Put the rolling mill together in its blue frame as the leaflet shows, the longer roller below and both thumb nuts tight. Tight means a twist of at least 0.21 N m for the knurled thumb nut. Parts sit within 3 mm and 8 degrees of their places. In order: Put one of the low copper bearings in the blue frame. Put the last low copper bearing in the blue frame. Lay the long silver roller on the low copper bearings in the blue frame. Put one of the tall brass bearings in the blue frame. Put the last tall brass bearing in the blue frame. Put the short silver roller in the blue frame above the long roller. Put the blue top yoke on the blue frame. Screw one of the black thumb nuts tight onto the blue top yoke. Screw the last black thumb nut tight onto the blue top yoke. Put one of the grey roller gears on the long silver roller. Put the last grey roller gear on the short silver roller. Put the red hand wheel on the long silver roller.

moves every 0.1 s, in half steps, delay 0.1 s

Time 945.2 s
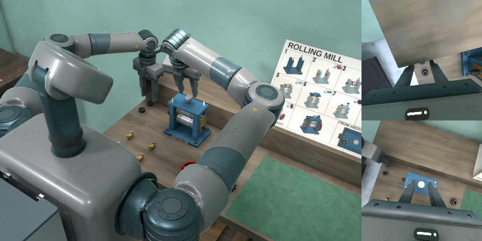C540 R515703533517593534590500457043e558652446 L475742578500600500576500434052e403660530

hold
L500520494
L500542494
L498552494
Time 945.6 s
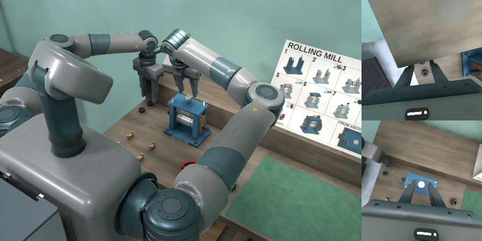C540 R515703533517593534590500457043e558652446 L475744577500600500576500435052e403660530

L498544494
L500526496
hold
L500502496
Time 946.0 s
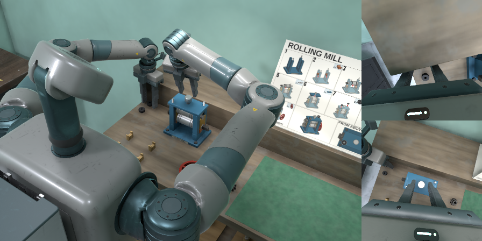C540 R515704533517593534590500457043e558652446 L475751577500600500576500435052e404664530

hold
hold
L498478498
L498458498
L500446498
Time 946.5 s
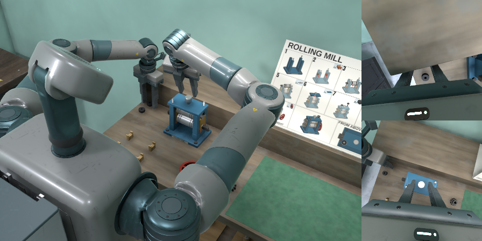C540 R515704533517593534590500457043e558652446 L474750577500600500576500435052e404664530

L500450496
L500466496
hold
hold
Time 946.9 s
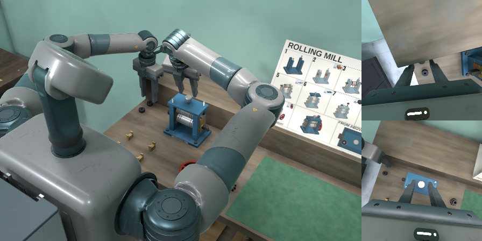C540 R515703533517593534590500457043e558652446 L475742577500600500576500435052e403660530

hold
L500520496
L500540494
L498552494
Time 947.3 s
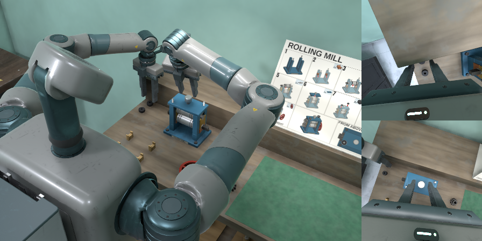C540 R515703533517593534590500457043e558652446 L475743577500600500576500435052e403660530

L500544496
L500528496
hold
L500502496502498500500
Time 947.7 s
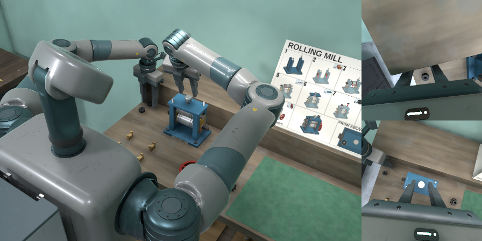C540 R515704533517593534590500457043e558652446 L475750577500600499576500435052e404665530

hold
hold
hold
L500478498
L500460498
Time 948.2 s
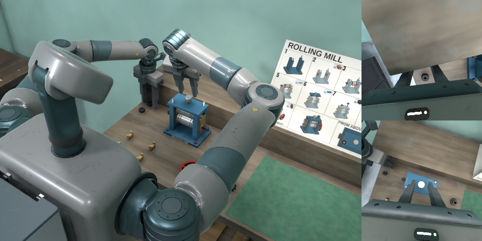C540 R515703533517593534590500457043e558652446 L475751577500600500576500435052e404665530

L500448498
L500454496
L500468496
L500482498
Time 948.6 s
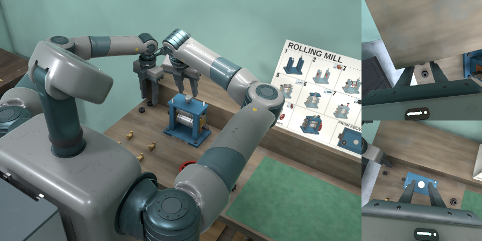C540 R515703533517593534590500457043e558652446 L475745577500600500576500435052e403661530

hold
hold
hold
L498518494500502500500
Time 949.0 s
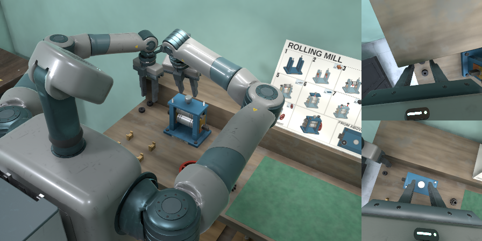C540 R515703533517593534590500457043e558652446 L475742578500600500576500435052e403660530

L500538494
L500548494
L500542496
L500526496
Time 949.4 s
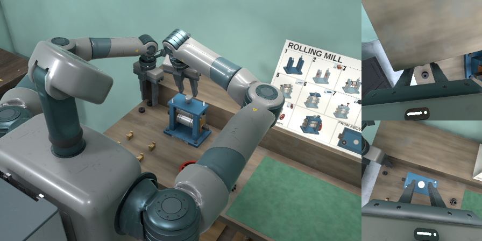C540 R515703533517593534590500457043e558652446 L475748577500600500576500435052e403663530

hold
L500502496
hold
hold
L500478496
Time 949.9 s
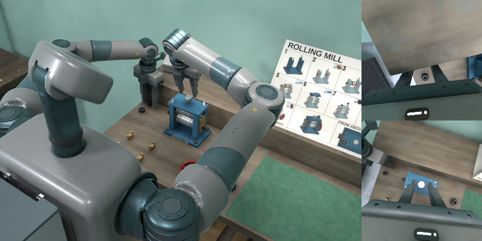C540 R515703533517593534590500457043e558652446 L475750577500600500576500435052e404665530

L500458494e516478501
L500448496e516474501
L498452496
L498468498
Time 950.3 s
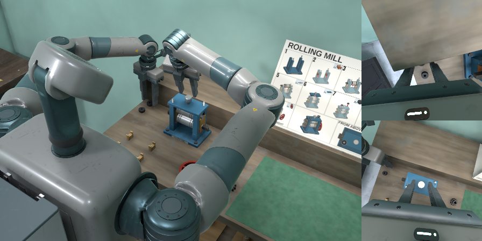C540 R515704533517593534590500457043e558652446 L475746577500600500576500434052e403661530

hold
hold
hold
hold
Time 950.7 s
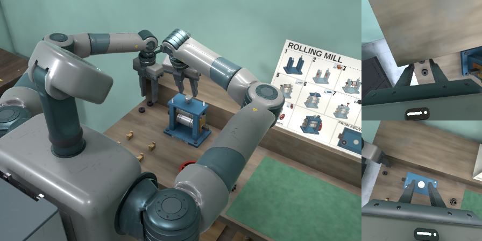C540 R515704533517593534590500457043e558652446 L475742577500600500576500435052e403659530

L500520496
L500540496
L500552496
L500546498
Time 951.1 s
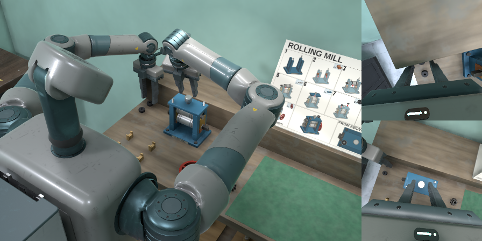C540 R515703533517593534590500457043e558652446 L475746577500600500576500435052e403661530

L502530498
hold
hold
hold
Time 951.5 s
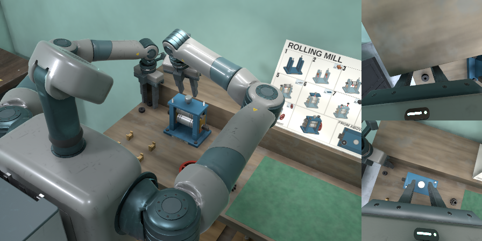C540 R515703533517593534590500457043e558652446 L475751577500600500576500434052e404664530

hold
L498478496
L496458496
L498446496
L498450496
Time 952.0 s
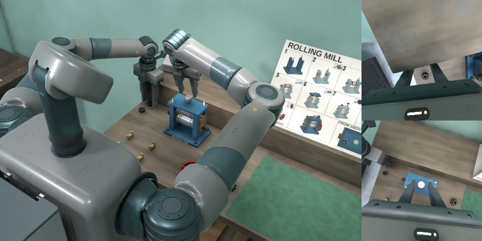C540 R515704533517593534590500457043e558652446 L475747577500600500576500435052e404663530

L500464496
hold
hold
hold
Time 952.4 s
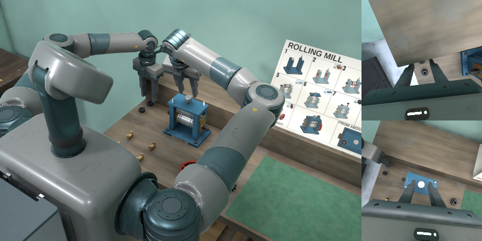C540 R515703533517593534590500457043e558652446 L475742577500600500576500434052e403660530

hold
L500520498
L500542498
L500554498
L500548498
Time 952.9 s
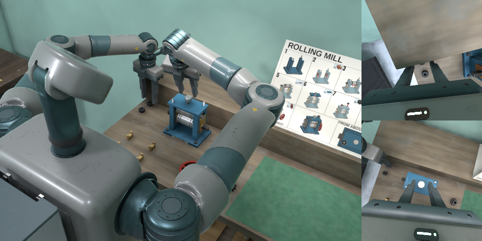C540 R515703533517593534590500457043e558652446 L475744577500600500576500435052e403661530

L500528498
hold
hold
hold
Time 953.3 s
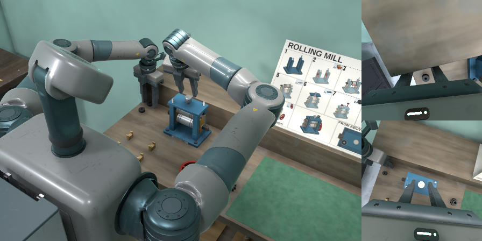C540 R515703533517593534590500457043e558652446 L475751578500600500576500434052e404664530

L500480496
L500460494
L500446494
L498450494498498500500
L498466496
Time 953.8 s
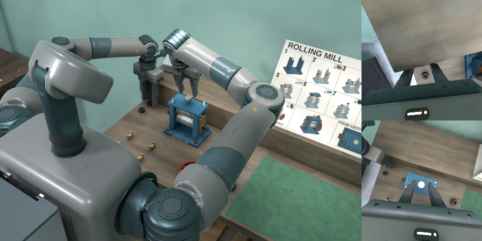C540 R515703533517593534590500457043e558652446 L475746578500600500576500435052e403662530

hold
L500494496500500500500
L500496496
hold
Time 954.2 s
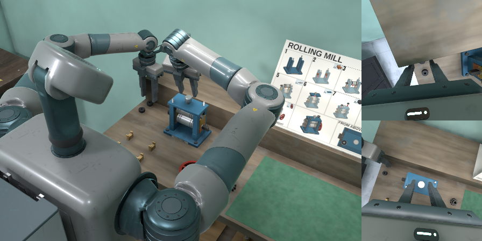C540 R515703533517593534590500457043e558652446 L475742577500600499576499435052e403660530

hold
L500522496
L500542496
L500552496
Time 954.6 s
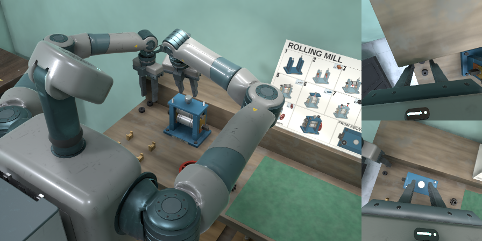C540 R515703533517593534590500457043e558652446 L475742577500600499576500435052e403660530

L500544496
L500526496
hold
L500502496
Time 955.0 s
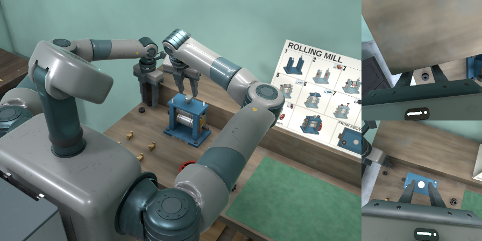C540 R515704533517593534590500457043e558652446 L475750577500600499576500435052e404665530

hold
hold
L498478498
L500458498
L500446498
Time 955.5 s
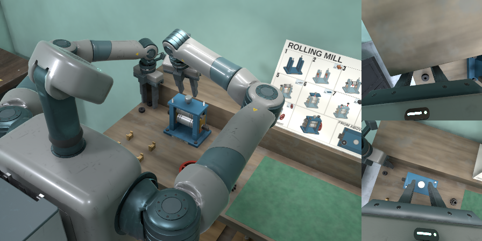C540 R515704533517593534590500457043e558652446 L475751577500600499576500435052e404665530

L502452496502502500500
L500468496
hold
hold
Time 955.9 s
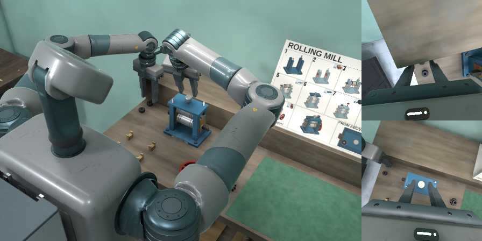C540 R515703533517593534590500457043e558652446 L475743577500600500576500435052e403661530

hold
L498520496
L498540496
L498552496
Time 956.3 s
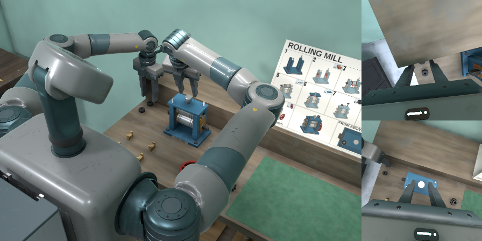C540 R515703533517593534590500457043e558652446 L475743578500600500576500434052e403661530

L500546498
hold
L502514496
hold
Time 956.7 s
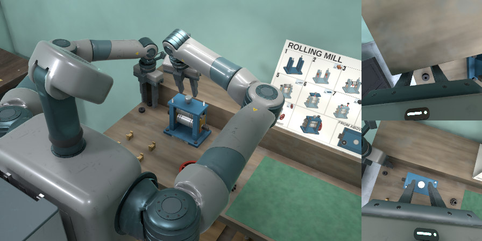C540 R515704533517593534590500457043e558652446 L475750578500600500575500434052e404665530

L500500496
hold
hold
L498478498
L498458500
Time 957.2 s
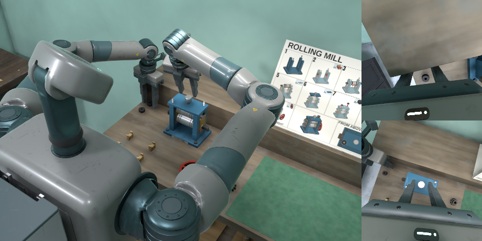C540 R515703533517593534590500457043e558652446 L475751578500600500575500434052e404665530

L500446500500498500500
L500448496
L500466494
hold
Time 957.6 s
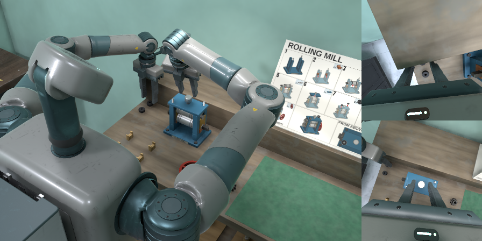C540 R515703533517593534590500457043e558652446 L475743578500600500576500435052e403662530

hold
hold
L500520494
L498540492e528522499
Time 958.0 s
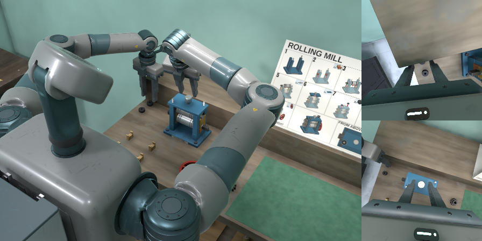C540 R515703533517593534590500457043e558652446 L475742578500600500576500435052e403661530

L498550492
L500542494
L500526494
hold
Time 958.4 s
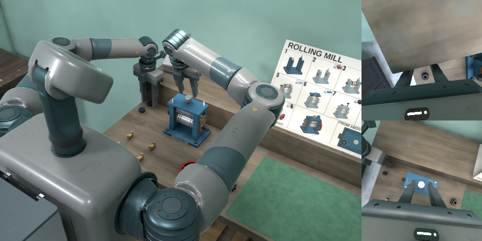C540 R515704533517593534590500457043e558652446 L475750577500600500576500435052e404663530

hold
hold
hold
L500480496
L500460496
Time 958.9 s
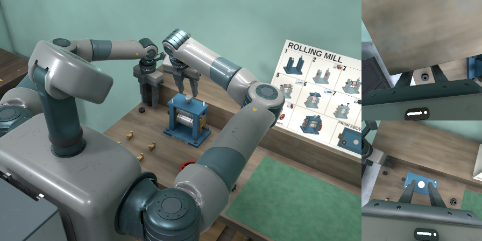C540 R515703533517593534590500457043e558652446 L475751577500600500576500435052e404664530

L500448496
L498452496500502500500
L498466498
hold
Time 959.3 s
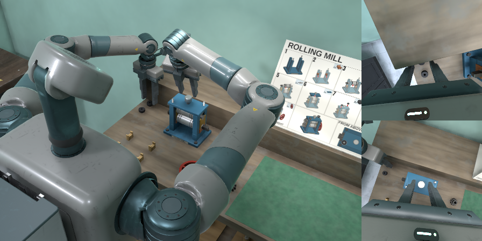C540 R515703533517593534590500457043e558652446 L475744577500600500576500435052e403661530

hold
hold
hold
L500520496
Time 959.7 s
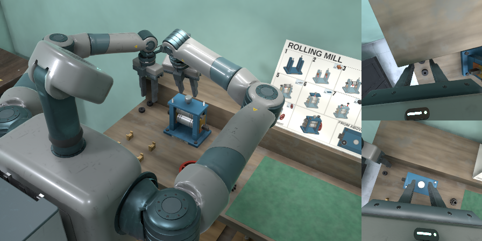C540 R515704533517593534590500457043e558652446 L474742577500600500575500434052e403660530

L500542498
L500554498
L500546498
L500528496
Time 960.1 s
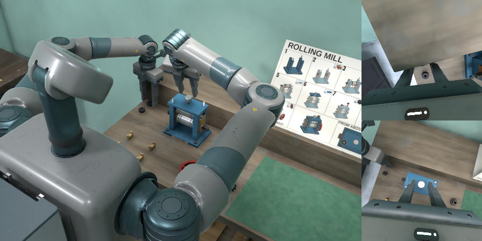C540 R515703533517593534590500457043e558652446 L474747577500600500576500434052e404663530

hold
hold
hold
L500498498
hold
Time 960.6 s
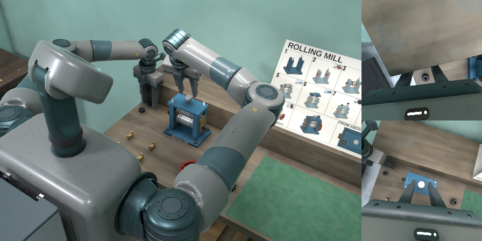C540 R515703533517593534590500457043e558652446 L474751577500600500575500434052e404665530

hold
L500476496
L500458496
L500446498
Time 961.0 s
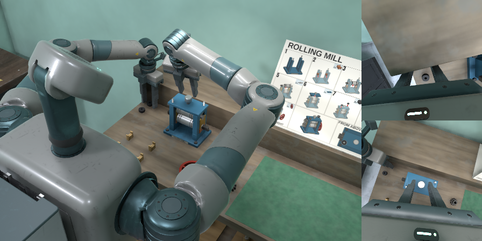C540 R515704533517593534590500457043e558652446 L475750578500600500575500434052e404664530

L500450496
L500466496
hold
hold
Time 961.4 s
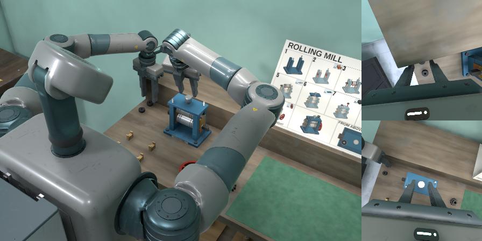C540 R515703533517593534590500457043e558652446 L475742578500600500575500434052e403660530

hold
L498520496
L498540494
L498550494
L500542496
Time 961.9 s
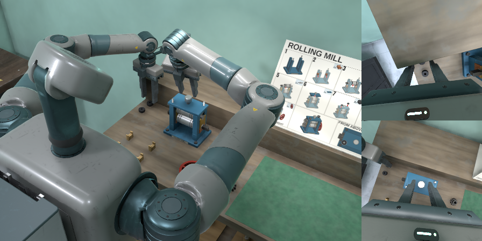C540 R515703533517593534590500457043e558652446 L475745577500600500576500434052e403661530

L502526498
hold
L500502496
L498498496500498500500
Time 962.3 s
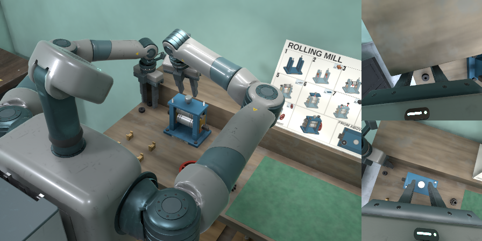C540 R515704533517593534590500457043e558652446 L475750577500600500575500434052e404665530

L498498496
hold
L500488496
L500470496
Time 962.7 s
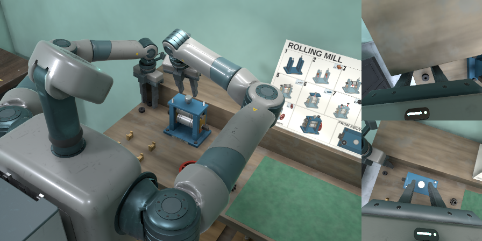C540 R515703533517593534590500457043e558652446 L475751577500600500576500435052e404665530

L500454496
L500448496
L500458496
hold
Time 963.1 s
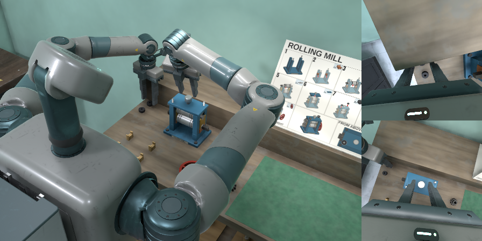C540 R515703533517593534590500457043e558652446 L475745577500600500576500435052e403662530

L500488498
hold
hold
hold
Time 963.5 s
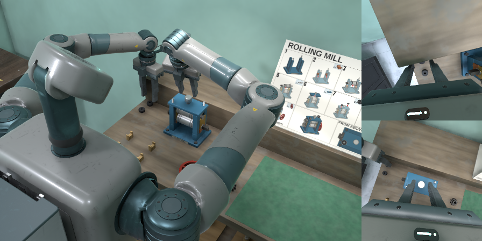C540 R515704533517593534590500457043e558652446 L475742578500600500576500435052e403660530

L500520494
L500542494
L500552494
L500546496
